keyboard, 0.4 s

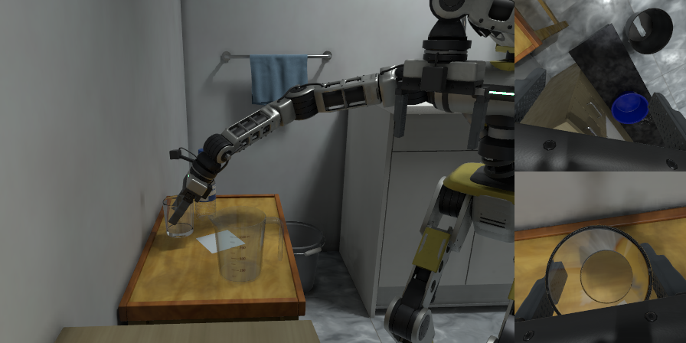R -218 450 1027, -57 82 -7, -13 0 99, 79. L 294 161 684, 0 100 0, 74 0 -68, 110. Camera 539, 0 31 95, 100 0 0

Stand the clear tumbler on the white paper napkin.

R> d31 r7 w1 x6
